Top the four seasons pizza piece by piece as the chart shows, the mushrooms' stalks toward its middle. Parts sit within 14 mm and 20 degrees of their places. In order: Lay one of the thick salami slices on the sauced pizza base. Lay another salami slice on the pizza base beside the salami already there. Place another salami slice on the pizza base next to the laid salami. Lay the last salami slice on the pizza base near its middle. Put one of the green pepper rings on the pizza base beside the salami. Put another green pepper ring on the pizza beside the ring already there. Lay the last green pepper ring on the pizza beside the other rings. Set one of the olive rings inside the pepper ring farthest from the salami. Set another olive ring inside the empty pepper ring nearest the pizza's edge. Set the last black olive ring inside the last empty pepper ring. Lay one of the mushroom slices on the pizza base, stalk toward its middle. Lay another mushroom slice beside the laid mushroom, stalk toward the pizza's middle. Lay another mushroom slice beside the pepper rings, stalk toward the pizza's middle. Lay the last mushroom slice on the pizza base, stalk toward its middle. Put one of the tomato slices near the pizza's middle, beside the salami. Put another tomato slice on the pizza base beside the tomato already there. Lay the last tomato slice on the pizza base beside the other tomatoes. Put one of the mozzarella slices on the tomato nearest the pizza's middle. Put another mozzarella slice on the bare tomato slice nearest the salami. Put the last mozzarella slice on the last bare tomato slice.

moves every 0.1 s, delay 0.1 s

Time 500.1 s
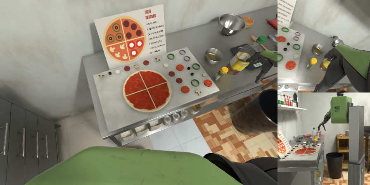C562 R632624347500600500507500600096t515488623i521606624m504606625r487607622e617525273

hold
Rm500498500
Ri498500500m500481499r500489501
Ri496500500m500456485r500458494
Ri495500500m502444462r502436467
Rm502458456r503448447
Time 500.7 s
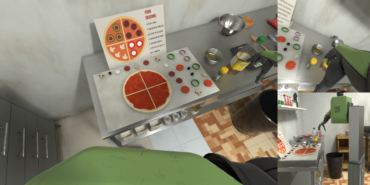C562 R632624347500600500507500600081t515488623i518606624m504562610r488564615e617525273

Ri498500500m502481468r502476456
Rr501496478
Rm500499493r500499493
Rm500500495r500500495
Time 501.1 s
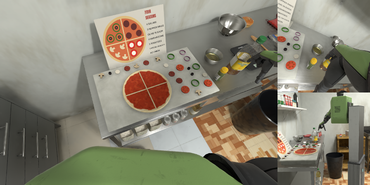C562 R632624347500600500507500600072t515488623i516605624m506543578r490540570e617525273

B500500506
B500500520
R499500501 B500500538
R497500502 B500500552
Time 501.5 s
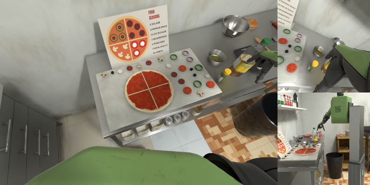C562 R632624347500600500507500600072t515488623i516605624m506544574r490540566e617525271

R497500503 B500500559
B500500559
B500500551
B500500538
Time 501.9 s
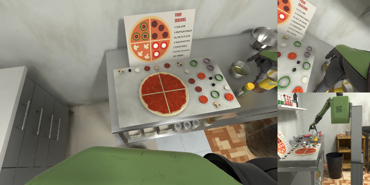C562 R632624347500600500507500600072t515488623i516605624m506544574r490540566e617525272

B500500520
R501500498
R502500498
hold
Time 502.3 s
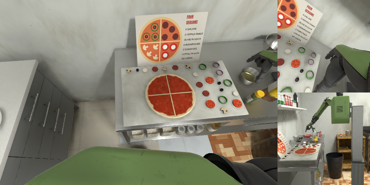C562 R632624347500600500507500600072t515488623i516605624m506544574r490540566e617525273

hold
hold
hold
R500502500
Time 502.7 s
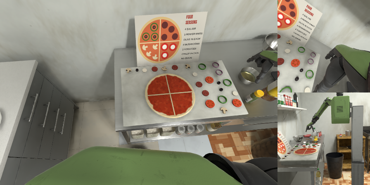C562 R632624347500600500507500600072t515488623i516605624m506544574r490540566e617525273

R500509500e500509500
R500518500e500517501
R500524500e499522502
R500527501e499523503
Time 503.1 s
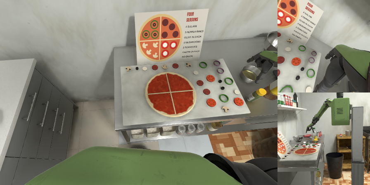C562 R632625346500600500507500600072t515488623i516605624m506544574r490540566e617524273

R500527501e498522503
R500524501e499522502
R500520501e500521499
R500513501e501517497
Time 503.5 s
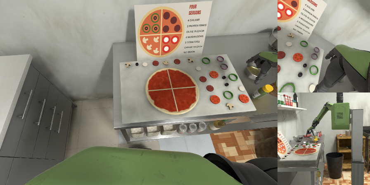C562 R632625346501600499508501600072t515488623i516605624m506544574r490540566e617524273

hold
hold
hold
hold
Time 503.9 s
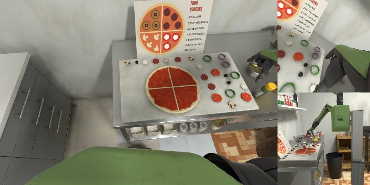C562 R632624347500600500507500600072t515488623i516605624m506544574r490540566e617525273

hold
R497499499501499500500
R493498499502497499500
R489496498504496498500t500506502i500495502m500500499r500500499
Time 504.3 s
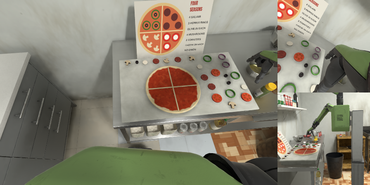C562 R631624346500600501506499600072t515488623i516605624m506544574r490540566e617525272

R486495496506495498500t500503501i500497501m501500500
R484494494508495498500t500504501i500496501
R484493492510496498500t500508502i500492502m500500499
R485494491512499499500t500503500i500497500m499500500r500500501
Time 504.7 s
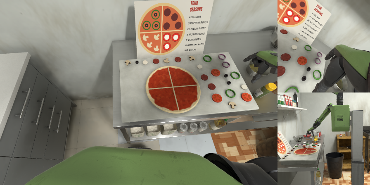C562 R624621345504599514498486599063t515493625i516600626m507544574r490540565e622527261

R485496491513502501500t500506501i500494501r501500500
R487497492513504502500t500513502i500486502m500500498r500501498
R489499494512505502500t499502499i499497499m500500501r500501500
R490501495511507503500t500499499r500500501
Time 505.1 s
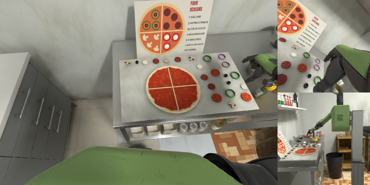C562 R619620342503595532504468595047t515504626i516588627m506544573r490541565e627541244

R491502496510508503500t500495498i500505498
R491503497509509503500t500501499i500499499
R491505499508510503500i500495496
R491506500507511503500t500504499
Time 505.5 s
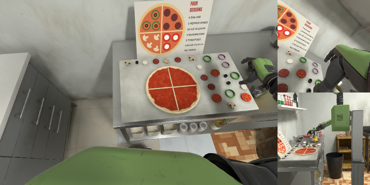C562 R615621341504590543516457589052t515501624i515591625m506544575r490540566e627556234

R491506500506512503500t500505496i500495493
R490506501504513503500t500506493
R490507501503513503500t500504493i500496492
R490508502501513504500t500503494
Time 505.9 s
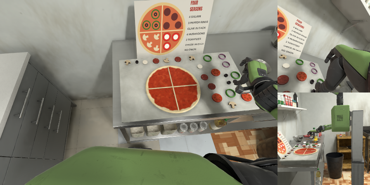C562 R611623342510587549537451579040t515508618i515584617m506544575r490540566e618584228

R490509503499513504500t500505498i500497499m500500499r500500499
R490508504497513504500t500513497i501490499m500500497r500500497
R491507504495512504500t500505493i500497495m501500500r499500500
R491508503493511505500t500501493i500499494m500500501r500500501
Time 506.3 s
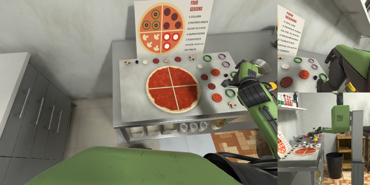C562 R608627343513589544553456573029t515516615i516577614m506544573r490540564e608600230

R491508503492510505500t500498496i499504499
R491508503491509505500t500501500i500497499m500500499r500500499
R491509503489508505500t500500499i500500499m501500500r500500501
R492510502488508506500t500500501i500498499m500500499r500500499
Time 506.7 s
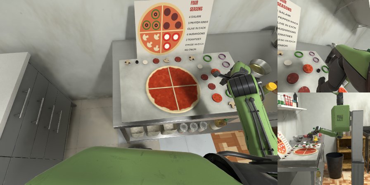C562 R603631344511595529568472568028t515517610i516576609m506544574r490540565e593615242

R493510502488507506500t500503500i500497499m500500497r500500498
R493508502488505505500t501499498i500502499m499500501r500500501
R493506501489504505500r500500501
R494505500490504504500m500500502
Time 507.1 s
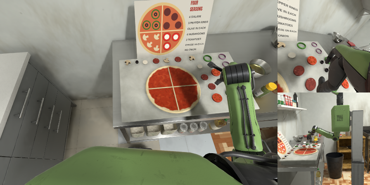C562 R600635344506599512575488565028t516517609i516577608m506543573r490540565e587618251

R495504500492503504500i500501500
R495502500494501503500
R497501500496500502500
R498501500498500501500
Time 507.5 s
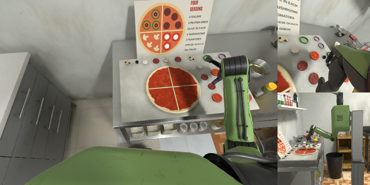C562 R597637343501600501577499564031t516515607i516579608m506544574r490540566e582619259

hold
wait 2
R500503499
R500507499500499500500
R500512499500498500500
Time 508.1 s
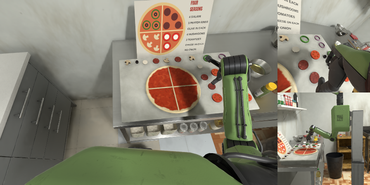C562 R597638343500600500577500564031t516515607i516579608m506544574r490540566e582619258

R500516499500497500500
R500518498500497500500
R500518499500497500500
R500518499500497500500
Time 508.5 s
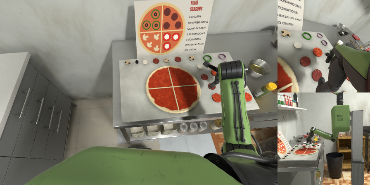C562 R597644343500600500575500566031t516515607i516579608m506544574r490540566e581620256

R499517500500497500500
R500514500
R500509500501499500500
hold
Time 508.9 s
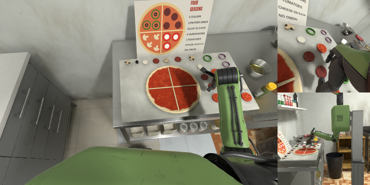C562 R597651342500600500572500569031t516515607i516579608m506544574r490540566e580621253

hold
hold
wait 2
R500501500
hold
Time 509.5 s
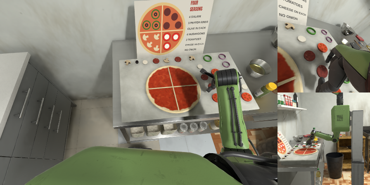C562 R597652342500600500572499570031t516515607i516579608m506544574r490540566e580622252

R500501500
R500501500
R500502500
hold
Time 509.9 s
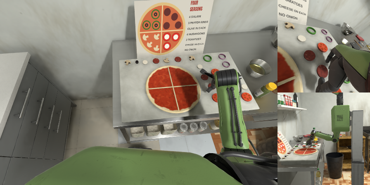C562 R597653342500600500572500570031t516515607i516579608m506544574r490540566e580622252

R499501500
R499501500
R500501500500500500500
R500501500
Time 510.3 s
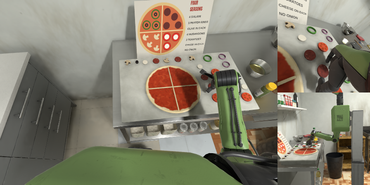C562 R597653342500600500572500570031t516515607i516579608m506544574r490540566e580622252

R500501500
R500502500
hold
hold
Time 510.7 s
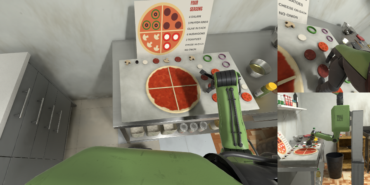C562 R597654342500600500572500570031t516515607i516579608m506544574r490540566e580622252

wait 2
R500500501
R500501502
hold
R499501501500500500500
R500501500
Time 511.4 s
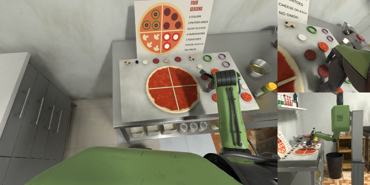C562 R597654343500600500572500570031t516515607i516579608m506544574r490540566e579622252

R500501500
R500501500
hold
hold
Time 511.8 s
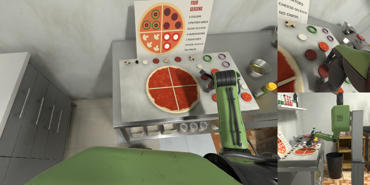C562 R597655343500600500572500570031t516515607i516579608m506544574r490540566e579622252

hold
R499501499500499500500
R499502499500498500500
R499501499
R499501500500499500500
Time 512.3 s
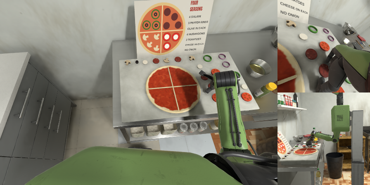C562 R597655343500600500571500571031t516515607i516579608m506544574r490540566e579622252

R499501500
R500502500
hold
R500500500
Rt499500500i500499499
